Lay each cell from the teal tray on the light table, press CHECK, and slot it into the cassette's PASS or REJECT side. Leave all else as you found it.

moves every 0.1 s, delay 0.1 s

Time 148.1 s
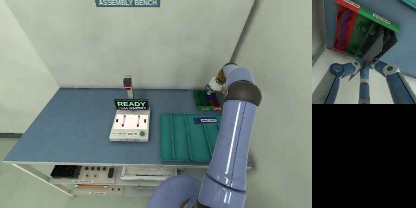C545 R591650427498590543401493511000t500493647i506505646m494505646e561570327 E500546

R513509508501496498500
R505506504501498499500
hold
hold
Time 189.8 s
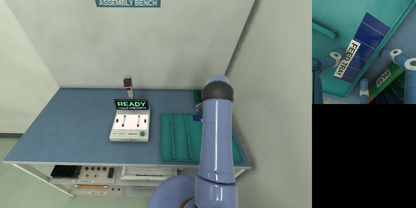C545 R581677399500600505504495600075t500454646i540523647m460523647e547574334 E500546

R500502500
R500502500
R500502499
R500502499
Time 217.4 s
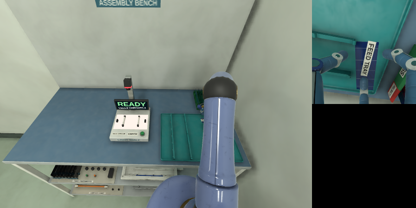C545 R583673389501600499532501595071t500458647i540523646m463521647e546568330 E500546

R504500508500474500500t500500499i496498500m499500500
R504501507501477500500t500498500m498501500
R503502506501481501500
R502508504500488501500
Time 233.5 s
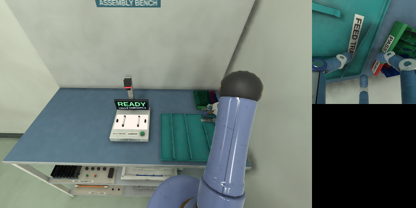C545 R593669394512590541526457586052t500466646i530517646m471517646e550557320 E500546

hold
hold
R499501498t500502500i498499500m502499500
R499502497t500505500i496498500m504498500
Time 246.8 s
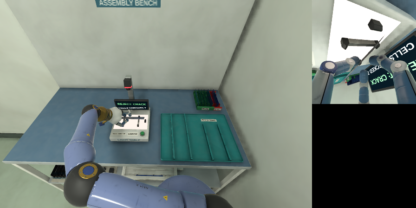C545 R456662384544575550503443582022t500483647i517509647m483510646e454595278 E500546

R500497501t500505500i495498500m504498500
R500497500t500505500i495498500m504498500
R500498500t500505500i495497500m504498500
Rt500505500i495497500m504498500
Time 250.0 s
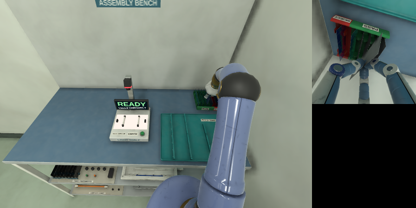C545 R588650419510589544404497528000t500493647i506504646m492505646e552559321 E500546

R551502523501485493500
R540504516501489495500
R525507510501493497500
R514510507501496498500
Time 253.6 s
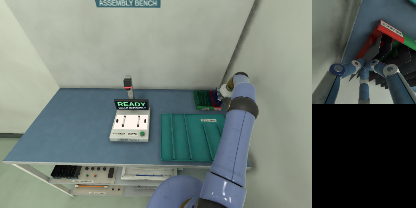C545 R612666429502591542401497511000t500493647i503504644m491505646e573591332 E500546

hold
hold
R500502500
R499504500
R499505500
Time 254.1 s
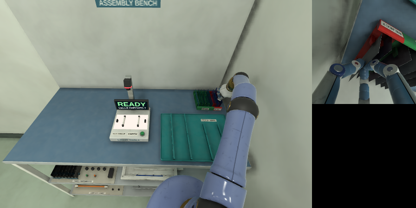C545 R612666429502591542401497511000t500493647i503504644m491505646e574591332 E500546

R499505501
R499504500
R499504500
R499504500
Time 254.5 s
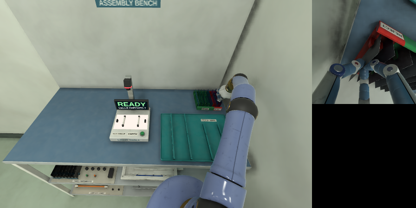C545 R612668429502591542401497511000t500493647i503504645m491505646e573592332 E500546

R499504500
R499503500
R500503501
hold
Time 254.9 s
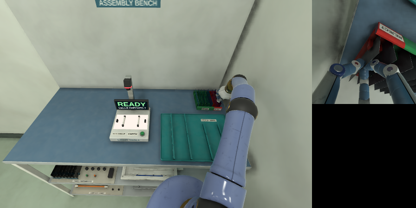C545 R611669429502591542401497511000t500493647i503505645m491506646e573592332 E500546

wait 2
R500501500t500503498i498498499m503498498
R500500500t500499500i499500500m501500500
R501498500i501500500m499500500
R501496500t500499500i502501500m499501500
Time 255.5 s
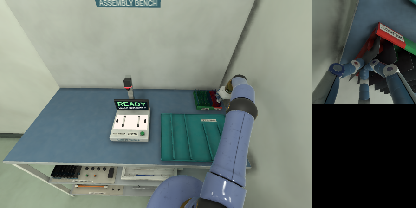C545 R611669429502591542401497511002t500491648i504505645m490506646e574592332 E500546

R500493500t500498500i502501500m498501500
R500489499t500497500i503501500m498501500
R500482499t500494499i506502501m496502500
R498475499m498501500
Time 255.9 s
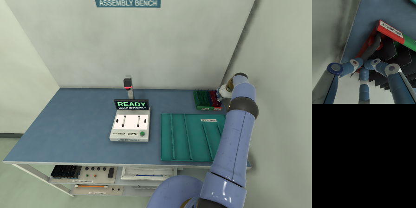C545 R612666428502591542401497511007t500489648i506506645m488507646e573591332 E500546

R492471496i505501501m499500500
R486471492t500499500
R483472489i502500501
R483477489
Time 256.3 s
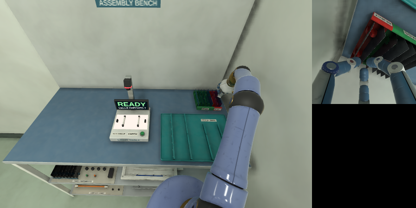C545 R608654426502591542401497511014t500484647i512507646m487508646e571581329 E500546

R489486493
hold
hold
hold
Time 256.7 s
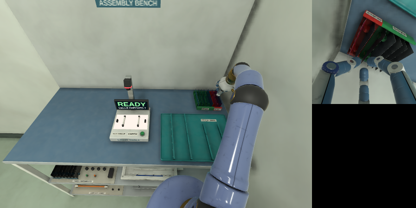C545 R604649424502591542401497511015t500484647i513508647m487508646e568573326 E500546

R495495493t500497500i503501500m498501501
R490489485t500492500i508504500m493504501
R485481477t500487500i512507500m488507500
R481475470t500484500i515509500m485509500
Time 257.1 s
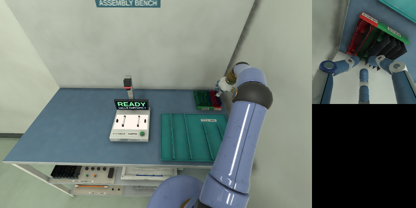C545 R601646420502591542401497511025t500479647i517510647m483510647e567568324 E500546

R479473468t500483500i516509500m484509500
R479474470t500483500i516509500m484509500
R483480476t500483500i516509500m484509500
R488487483t500483500i516509500m484509500
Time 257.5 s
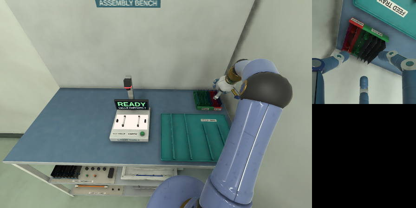C545 R592635407502590543401498511068t500457647i536521647m464521647e560552312 E500546

R494493492t500482500i516509500m484509500
Rt500482500i516509500m484509500
Rt500483499i516509499m484509499
Rt500486500i516509499m484509499
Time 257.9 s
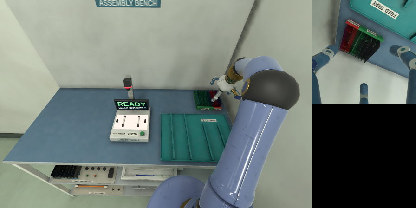C545 R590632404502591542401497511114t500434647i556532647m444532647e558548307 E500546

Rt500487499i513508499m487508499
Rt500492500
Rt500495500
hold
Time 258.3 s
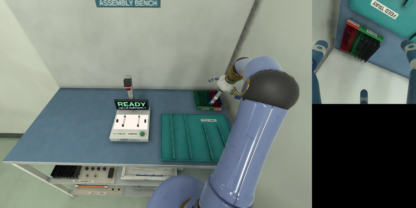C545 R590632404502591542401497511142t500419647i571541646m429541646e558548307 E500546

hold
hold
hold
hold
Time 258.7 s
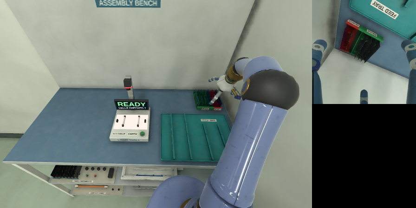C545 R590632404502591542401497511142t500418647i571541646m429541646e558548307 E500546

hold
hold
hold
hold
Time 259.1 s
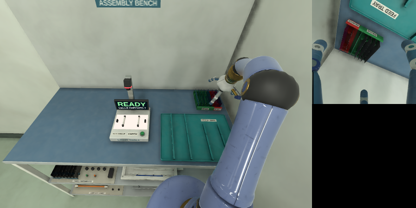C545 R590632404502591542401497511142t500418647i571541646m429541646e558548307 E500546

done
